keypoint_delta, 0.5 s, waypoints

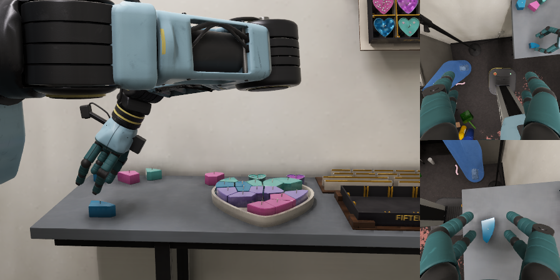R -233 270 873, -49 87 8, 16 0 99, 53, tips 19 -35 131, 19 35 131, -19 33 131, -19 -33 131. L -519 -17 791, 4 98 19, 98 0 -19, 112, tips 19 66 131, 19 -66 131, -19 -66 131, -19 66 131. Base. Camera 1197, 0 22 98, 100 1 0

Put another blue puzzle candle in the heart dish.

R490511498500499504496498496t500500500i500500500m500500500r500500500 L501500500 B500500500
